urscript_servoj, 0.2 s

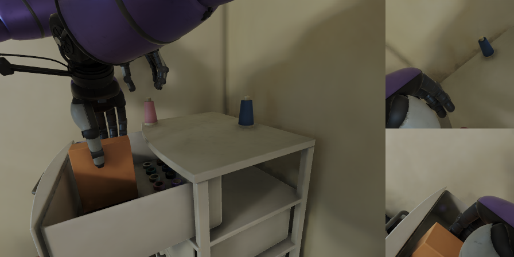R joints 83 -5 -94 73 -116 52 -146, 725 309 1205, -1 0 -100, 61 79 0, 54, tips 26 40 218, 36 121 220, 7 120 219, -22 119 212, -49 118 191. L joints 77 28 -47 56 71 -77 -21, 1015 344 1390, 0 0 -100, -77 64 0, 84, tips 26 -27 218, 36 -137 219, 7 -137 219, -22 -138 213, -48 -141 191. Torso joints 780. Camera 394 -183 1418, 86 44 -28, 44 -90 -5
servoj([1.4563, -0.0956, -1.6421, 1.2754, -2.0198, 0.9156, -2.5424]) # right
rq_move(173) # right
set_thumb([0.026, 0.040, 0.218]) # right
set_index([0.036, 0.121, 0.220]) # right
set_middle([0.007, 0.120, 0.219]) # right
set_ring([-0.022, 0.119, 0.212]) # right
set_little([-0.049, 0.118, 0.191]) # right
servoj([1.3508, 0.4834, -0.8219, 0.9838, 1.2404, -1.3483, -0.3626]) # left
rq_move(128) # left
set_thumb([0.026, -0.027, 0.218]) # left
set_index([0.036, -0.137, 0.219]) # left
set_middle([0.007, -0.137, 0.219]) # left
set_ring([-0.022, -0.138, 0.213]) # left
set_little([-0.048, -0.141, 0.191]) # left
set_torso([0.780])

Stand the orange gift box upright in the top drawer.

servoj([1.4360, -0.0932, -1.6287, 1.2800, -2.0477, 0.9219, -2.5417]) # right
rq_move(194) # right
set_thumb([0.026, 0.044, 0.218]) # right
set_index([0.036, 0.119, 0.220]) # right
set_middle([0.007, 0.119, 0.219]) # right
set_ring([-0.022, 0.118, 0.212]) # right
servoj([1.3520, 0.4830, -0.8219, 0.9829, 1.2404, -1.3489, -0.3630]) # left
rq_move(127) # left
set_thumb([0.027, -0.027, 0.218]) # left
set_index([0.036, -0.136, 0.219]) # left
set_little([-0.048, -0.142, 0.192]) # left
